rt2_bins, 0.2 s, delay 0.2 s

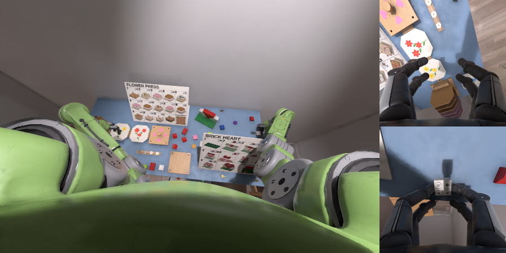R 491 -482 800, 0 -1 -100, 99 12 0, 29, tips 18 -22 147, 18 23 147, -18 22 147, -18 -23 147. L 291 473 992, -1 0 -100, -89 45 0, 58, tips 19 37 146, 18 -37 147, -18 -37 147, -18 37 146. Base. Camera 93 6 1666, 41 4 -91, 11 -99 0

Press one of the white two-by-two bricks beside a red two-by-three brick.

0 128 128 142 128 128 126 231 128 132 126 128 123 124 128 123 125 128 132 125 128 128 128 128 128 128 139 128 128 128 128 128 128 128 128 128 128 128 128 128 128 128
